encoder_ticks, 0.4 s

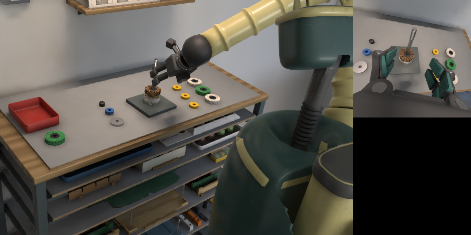R joints 149 19 59 128 -96 -62 107, 613 49 150, 71 -1 -71, -1 -100 1, 80. Torso joints 455. Camera -475 658 756, 73 -45 -52, -46 -88 12
3741,2264,2718,3505,960,1346,3266,80,455

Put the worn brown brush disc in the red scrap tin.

3712,2235,2701,3473,930,1364,3277,80,455
